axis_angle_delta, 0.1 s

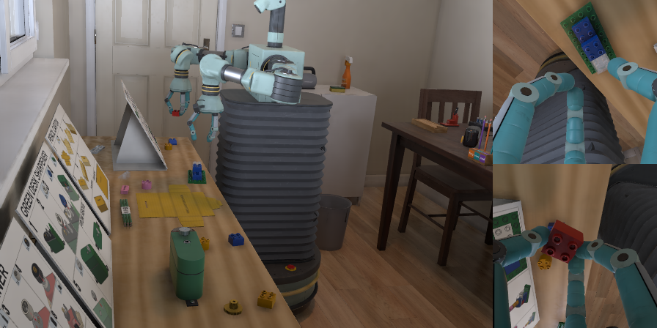R 390 -119 135, 0 0 -100, -93 37 0, 19, tips 0 -36 147, 5 5 145, -7 6 147. L 332 391 154, 0 0 -100, 99 -11 0, 27, tips 0 46 147, 9 -4 147, -9 -4 147. Base. Camera 568 2140 598, -20 -94 -29, -98 19 7

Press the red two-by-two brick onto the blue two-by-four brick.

right position: 0.0 0.0 0.0; gripper: 0.4; thumb: 0.1 1.8 -0.6; index: -1.3 -1.0 -1.0; middle: 1.3 -1.3 -1.0
left position: 0.3 -0.5 -1.6; rotation: -0.07 0.11 0.99 0.8; gripper: 2.7; thumb: 0.0 0.0 -0.1; index: 0.0 0.0 0.0; middle: 0.0 0.0 0.0
base: 0.0 0.0 0.0
